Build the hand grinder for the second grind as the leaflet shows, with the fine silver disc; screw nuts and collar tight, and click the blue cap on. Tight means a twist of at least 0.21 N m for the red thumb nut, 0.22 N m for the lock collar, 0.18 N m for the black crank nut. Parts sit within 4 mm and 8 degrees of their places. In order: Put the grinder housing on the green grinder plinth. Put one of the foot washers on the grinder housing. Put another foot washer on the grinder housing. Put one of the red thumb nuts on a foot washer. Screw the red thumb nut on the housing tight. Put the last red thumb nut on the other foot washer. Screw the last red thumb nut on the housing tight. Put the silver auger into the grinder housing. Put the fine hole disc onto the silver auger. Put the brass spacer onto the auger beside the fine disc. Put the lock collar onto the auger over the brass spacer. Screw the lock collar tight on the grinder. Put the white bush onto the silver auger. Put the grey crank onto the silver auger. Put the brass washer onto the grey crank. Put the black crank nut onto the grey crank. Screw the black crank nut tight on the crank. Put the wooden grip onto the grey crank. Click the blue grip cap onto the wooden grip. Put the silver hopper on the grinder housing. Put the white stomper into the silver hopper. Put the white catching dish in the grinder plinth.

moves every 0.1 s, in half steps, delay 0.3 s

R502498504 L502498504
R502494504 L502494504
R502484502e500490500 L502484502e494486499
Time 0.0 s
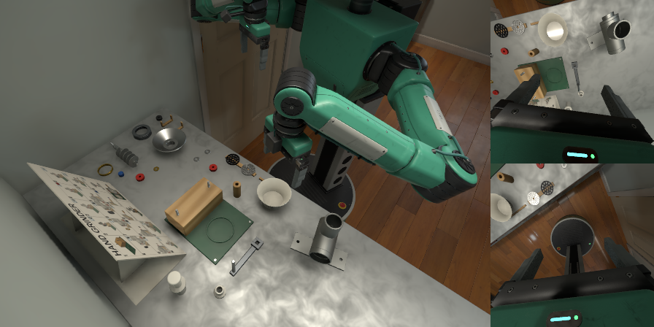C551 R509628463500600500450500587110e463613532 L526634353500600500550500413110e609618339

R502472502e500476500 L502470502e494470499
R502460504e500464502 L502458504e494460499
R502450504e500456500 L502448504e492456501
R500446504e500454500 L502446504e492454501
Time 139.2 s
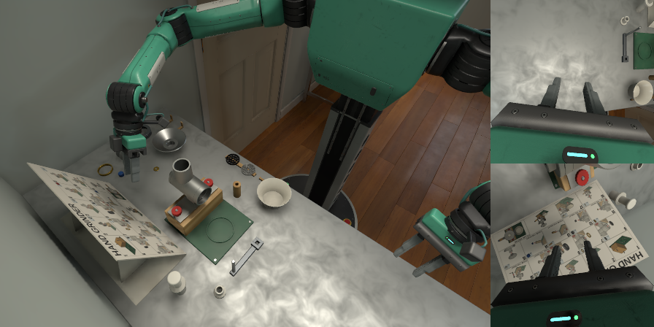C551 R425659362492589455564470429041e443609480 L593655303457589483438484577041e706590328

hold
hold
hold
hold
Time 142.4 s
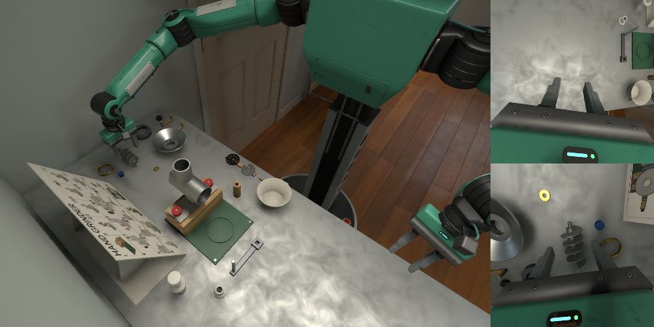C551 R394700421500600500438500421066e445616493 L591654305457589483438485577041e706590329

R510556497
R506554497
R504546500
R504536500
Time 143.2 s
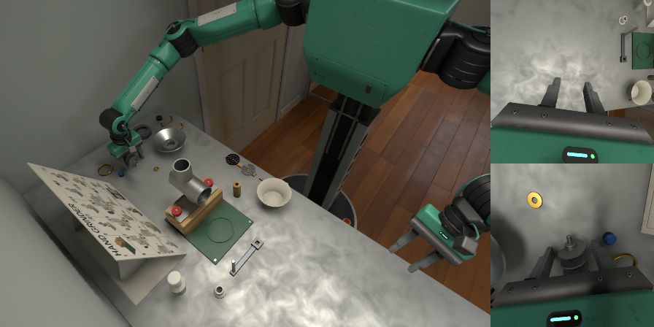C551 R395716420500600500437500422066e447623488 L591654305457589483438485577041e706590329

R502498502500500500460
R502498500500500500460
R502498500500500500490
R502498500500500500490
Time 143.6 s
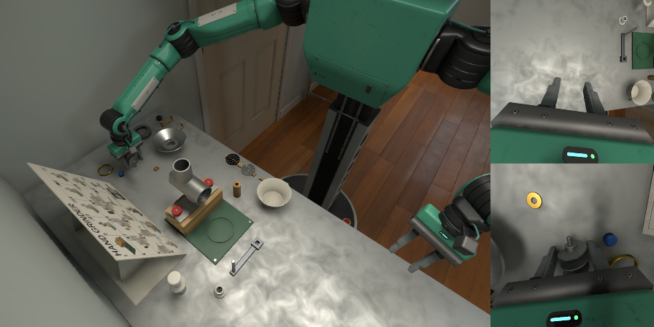C551 R395716420500600500437500422047e447623488 L591654305457589483438485577041e706590329

R502498500500500502490
hold
hold
R500498502500502500500
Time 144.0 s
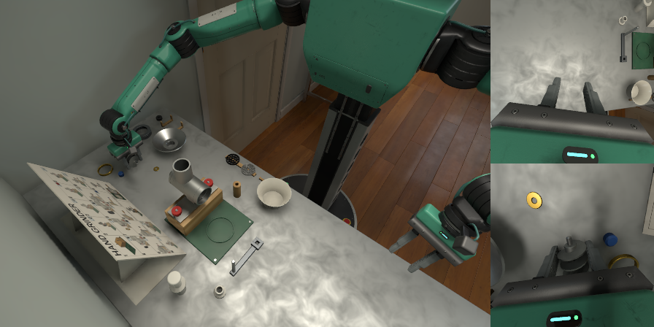C551 R395716420500600500438500422047e447623488 L591654305457589483438485577041e706590329

hold
hold
hold
R502470502
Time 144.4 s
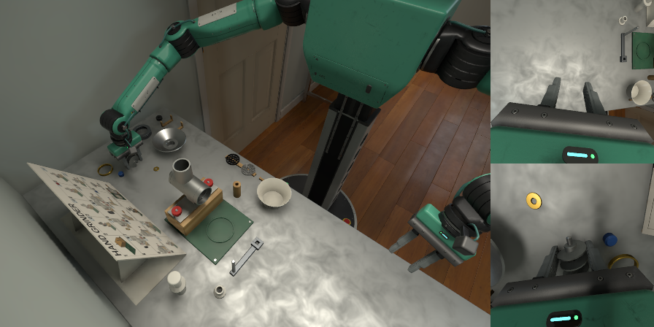C551 R395716420500600500437500422047e447623488 L591654305457589483438485577041e706590329

R502444502
R510430505
R525430511
R557430516
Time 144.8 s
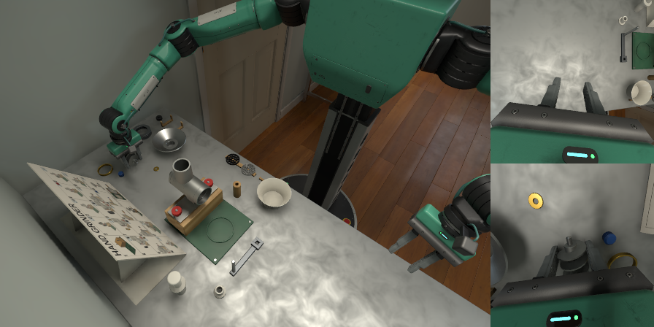C551 R395711420500600500437500423047e446621490 L591654305458589483438485577041e706590329

R586434521
R609436517
R620438508
R625444498
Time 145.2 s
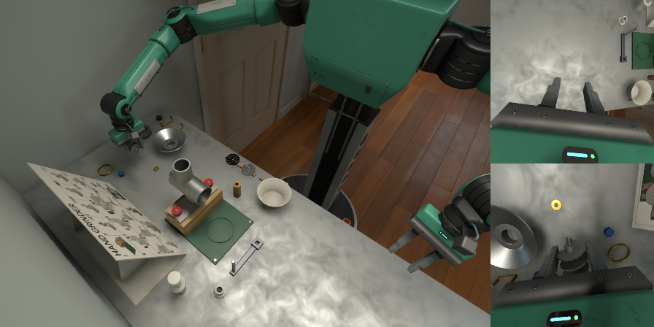C551 R406698423500600500437500423047e446613503 L591654305457589483438485577041e706590329

R626450490
R627454478
R626458468e494500481
R627462458500498500500e490510463
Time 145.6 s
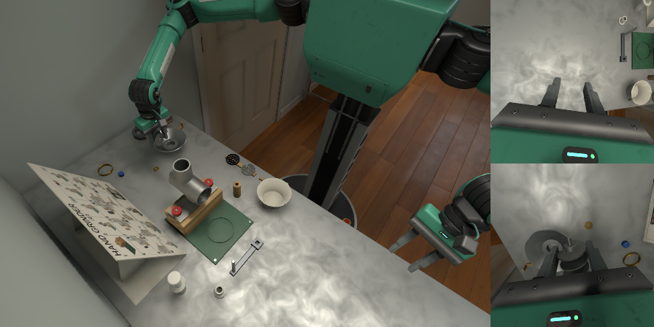C551 R432686423500600500437500423047e448608512 L591654305457589483438485577041e706590329

R625466450e487520445
R618470441
R613474435
R610478424
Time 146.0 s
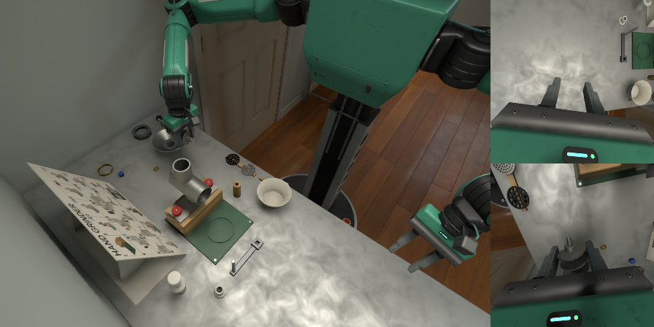C551 R455679417500600500437499422047e447608509 L591654305457589483438485577041e706590329

R605480416
R600486405e508538362
R594492399e516530357
R585496394
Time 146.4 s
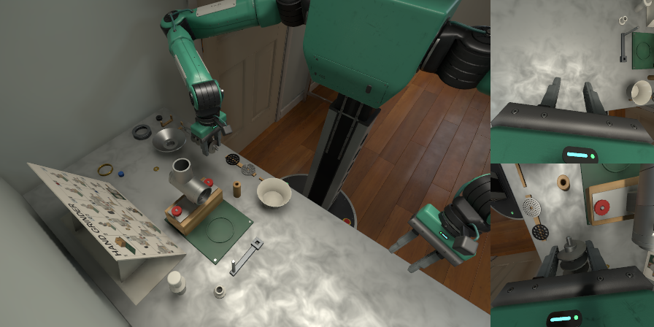C551 R482674399500600500437500422047e445618485 L591654305458589483438485577041e706590329

R575498389
R563504386
R556510383
R540516379
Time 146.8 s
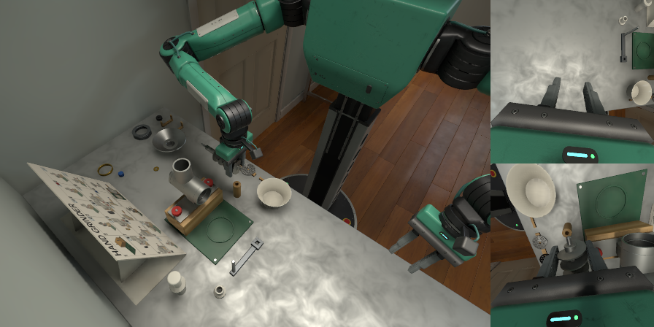C551 R498674379500600500437500422047e448623462 L591654305458589483438485577041e706590329

R524518376
R503520384
R488520398
R472516441
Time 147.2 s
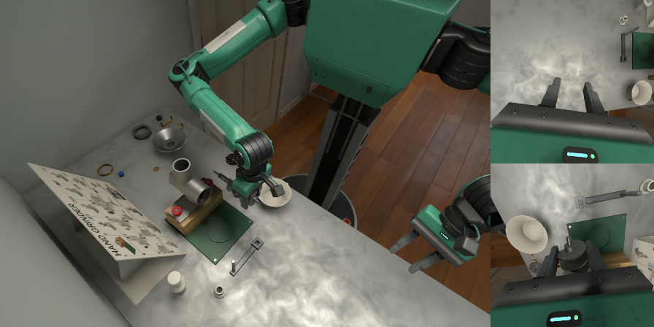C551 R510678349500600500437501422047e463627430 L592654304457589483438485577041e706590329

R461508486
R443500527
R433496550
R439496550
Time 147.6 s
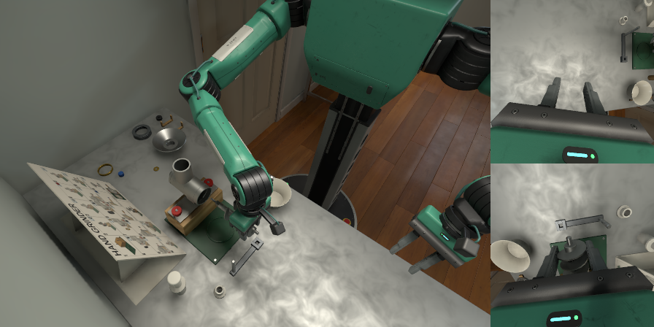C551 R506682334500600500437500422047e469627421 L592654304457589483438485577041e706590329

R456496540
R480496522
R495496510
hold
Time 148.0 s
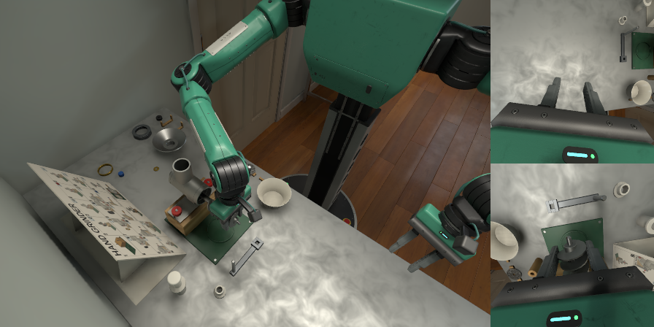C551 R493682343500600499437500422047e462626431 L591654305457589483438485577041e706590329

hold
hold
hold
hold
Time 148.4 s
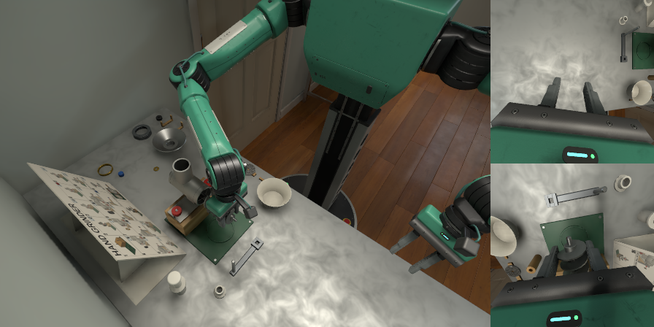C551 R493683344500600500437500422047e461626432 L592654304457589483438485577041e706590329

R499496506
hold
hold
hold
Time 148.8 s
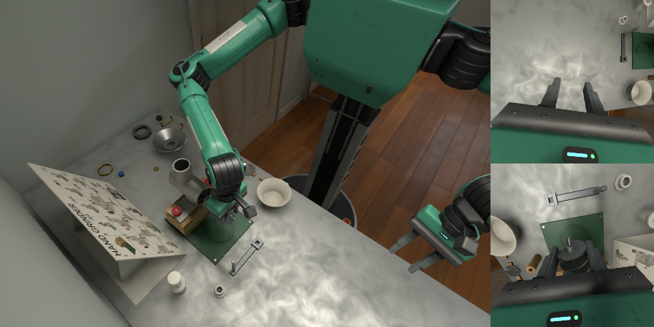C551 R493683344500600500437500422047e461626433 L592654305457589483438485577041e706590329

R489494509502502502500
R478492516
R474494522
R474496524
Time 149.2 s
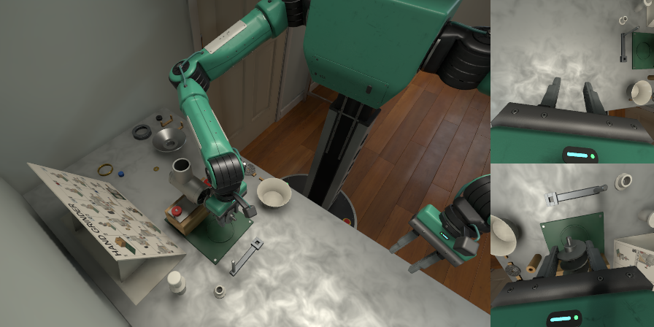C551 R492683345500600500437500422047e461626433 L592654305457589483438485577041e706590329

R476496524e486492519
R480494522e486490517
R486494515
hold
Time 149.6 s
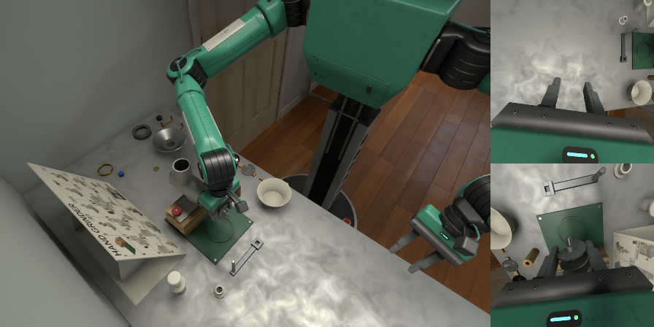C551 R486682349500600500437500423047e458625438 L591654305457589483438485577041e706590329

hold
hold
hold
R491494511
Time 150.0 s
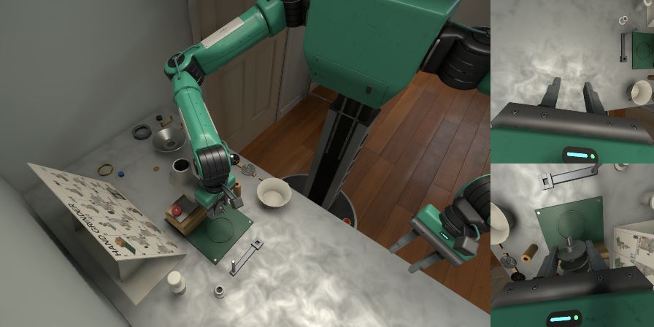C551 R485682350500600500437500423047e456624439 L592654305457589483438485577041e706590329

R480494520
R475496526
R475496526
R476496524
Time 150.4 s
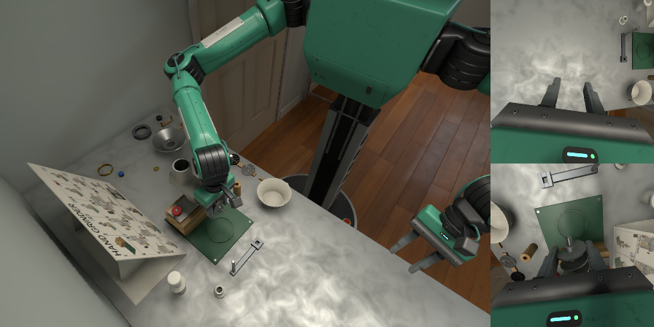C551 R483682352500600500436500423047e455624441 L592654304457589483438485577041e706590329

R478498520500500500514
R487500513500500500513
hold
hold
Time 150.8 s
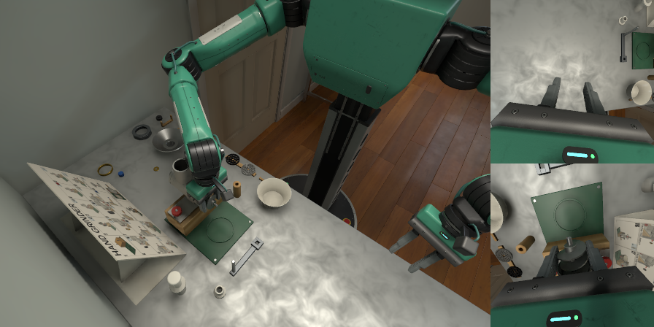C551 R477682356500600500436500423061e453624446 L592654305457589483438485577041e706590329

hold
hold
hold
R504470500 L483504512493520489500
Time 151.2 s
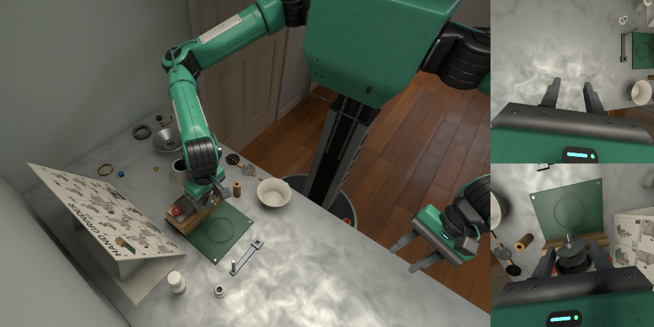C551 R477682357500600500437500423060e453624447 L592654305457589483438485577041e706590329

R506440497498498500500 L460514522488542479503
R507414489492482501500 L430524539487552473500
R502398482483464504500 L406532557487556473505e369520417
R485384472473442511500 L398534574488554475500
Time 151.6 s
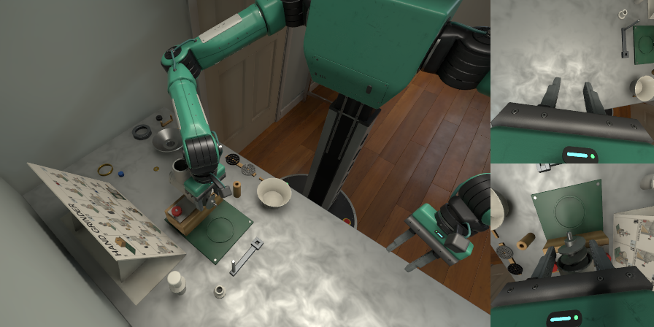C551 R478676356500600500437499422060e452621446 L588656307462591485450493586044e700591324

R465378466464426517500 L399534585490550477504
R461382466464422523500 L406534593494546479500
R465392470467426527500 L412532596496542483503e347522467
R472418475471438529500 L418532596497540486500e347520481
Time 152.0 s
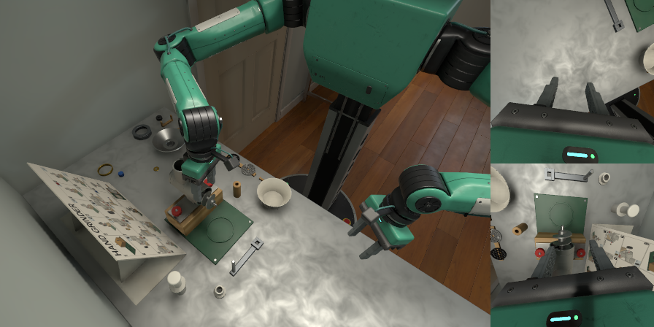C551 R475653350496598480473480406060e448611449 L567664321475596490487507599053e670596308

R482448482477452526500 L420530601497538486504e348518491
R491476491486472515500 L421532605499538486500
L421532605499536488503
L425536607501534488500
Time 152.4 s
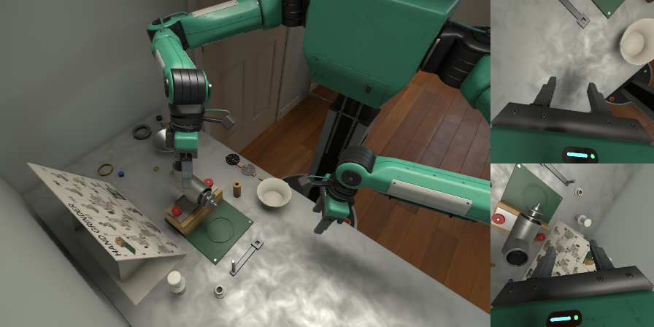C551 R469635344492590457524460411060e445604454 L548671341485599494519509598060e638601303

R504498502500500500500 L431538608501532488504
L435536608503530490500
L437534610503528492503e380528561
R502498502 L439538613503526492500e387526567
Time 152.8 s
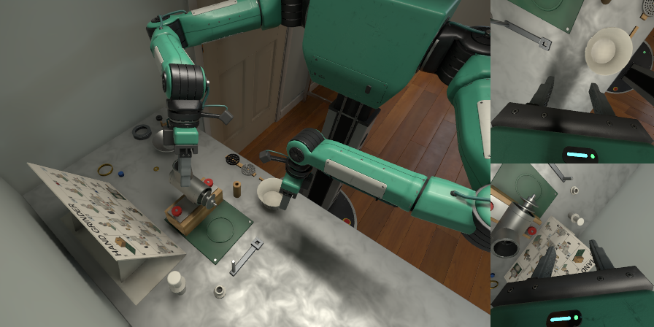C551 R468634343492589455528458414060e444604455 L531679364494600497544505590067e606608309

L441542613503522494500
L445544613502514498500
L451544612
L462548605
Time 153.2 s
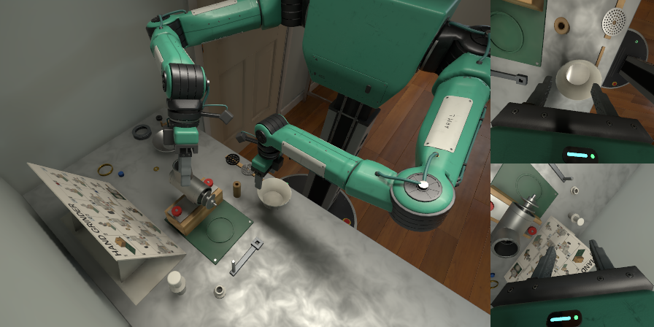C551 R468634344492589455528459414060e444603455 L517688388500600500561500579070e581614324

L475552594
L486548561
L497540530
L501522508
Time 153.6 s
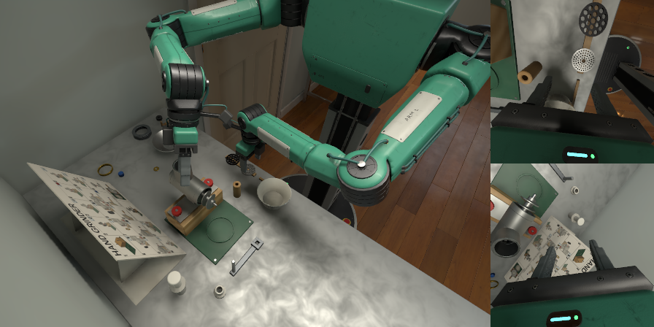C551 R468634344492589455528458414060e444603455 L508699411501600500563500578070e566623341

hold
L504498498500500500500
hold
L502498500
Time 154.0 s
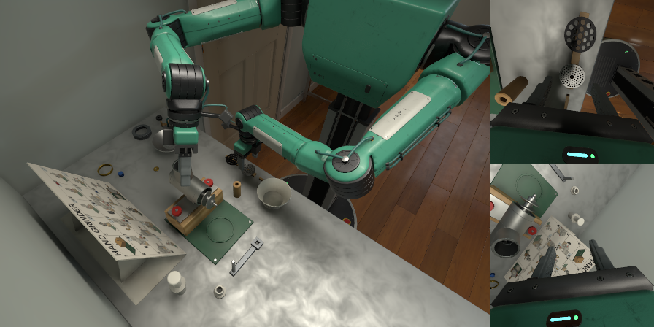C551 R468634343492589455528459414060e444603455 L507705415500600500563500578070e565627345

hold
R506498499
R508498497
hold
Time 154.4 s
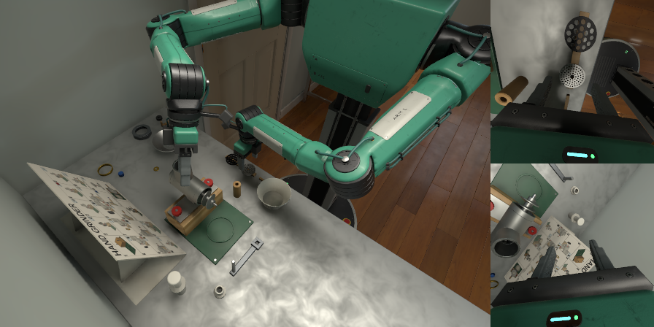C551 R468634344492589455528458414060e444603455 L507705415500600500563500578070e565627345

hold
hold
L504514500
L506528501
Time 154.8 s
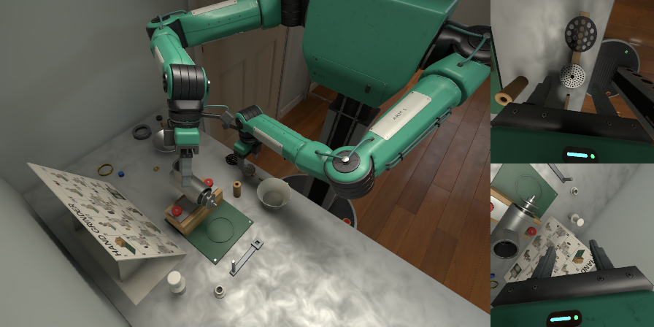C551 R468634343492589455528459414060e445603454 L507705414500600500563500578070e565627345

L506534501
L504532500
L504530502
L502524502
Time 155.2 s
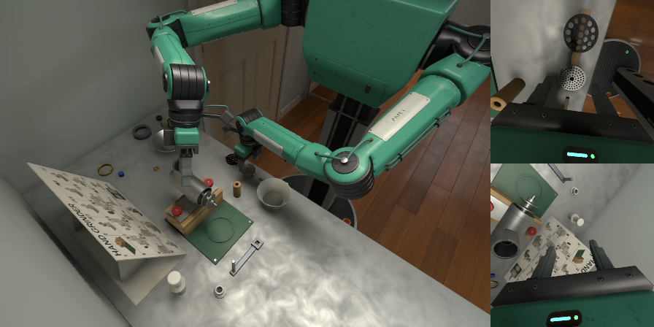C551 R468634343492589455528458414060e445603455 L508710414500600500563500578070e565629347

L502512500
hold
hold
L502498500500500500460
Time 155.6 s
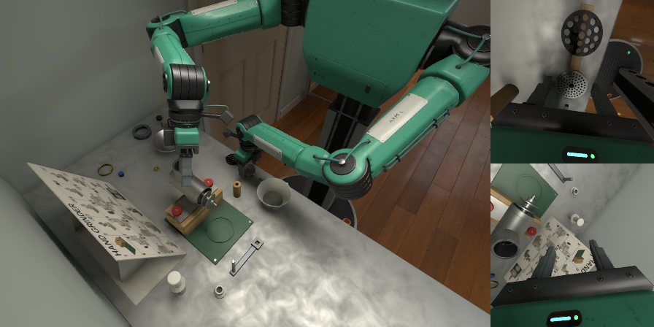C551 R468634343492589455528458414060e445603455 L508715415500600500563500578070e566632348

L502498500500500500460
L502498500500500500460
L502498500500500500490
L502498500500500502490
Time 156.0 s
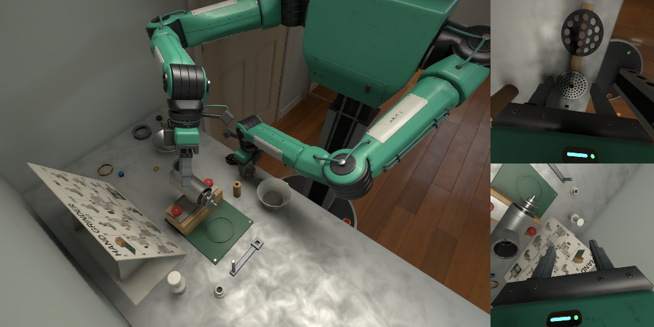C551 R468634343492589455528458414060e445603455 L508715415500600500563500578053e566632348

L504498502500500502490
L504498500500500500500
hold
L502498500
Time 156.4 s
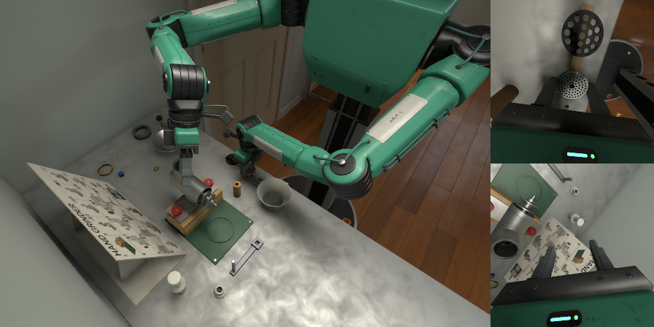C551 R468634343492589455528458414060e445603455 L508715415500600500563500578053e566632348

hold
hold
hold
hold
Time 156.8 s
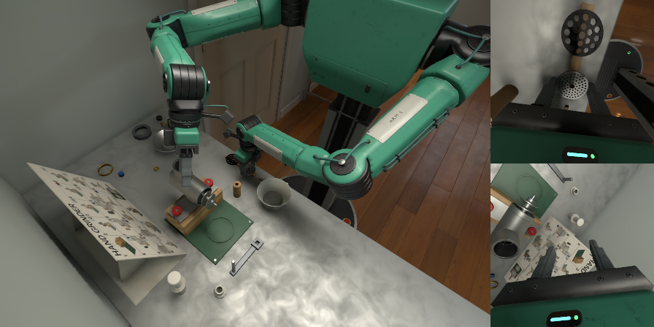C551 R468634343492589455528458414060e445603455 L508715415500600500563500578053e566632348

L504498498
hold
hold
hold
